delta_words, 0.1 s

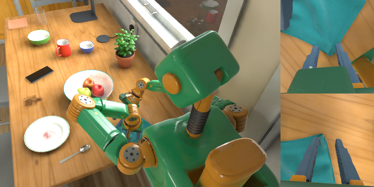R -82 879 673, -51 82 -27, -55 -7 83, 33. L -5 880 588, 3 98 21, 99 0 -15, 34. Camera 916, 2 72 70, 100 -3 0

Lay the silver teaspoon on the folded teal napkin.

R up 25 tipaway 0 L up 24 tipaway 0
